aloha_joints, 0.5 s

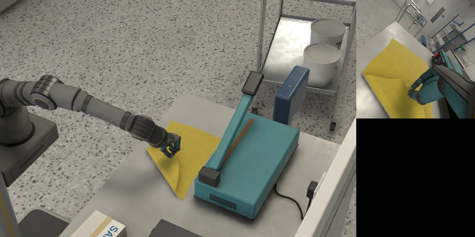R joints 97 55 20 50 19 60 -73, 176 -572 931, 0 -1 -100, 92 -40 0, 0, tips 13 35 102, 14 47 103, 5 38 53. Torso joints 515. Camera -969 -1280 2288, 64 38 -67, 49 -87 -2
[1.701, 0.963, 0.346, 0.879, 0.338, 1.052, -1.266, 0.00, 0.013, 0.035, 0.102, 0.014, 0.047, 0.103, 0.005, 0.038, 0.053, 0.515]

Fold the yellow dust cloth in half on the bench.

[1.591, 1.109, 0.407, 0.664, 0.298, 1.136, -1.500, 0.00, 0.013, 0.037, 0.101, 0.014, 0.045, 0.102, 0.005, 0.037, 0.053, 0.515]
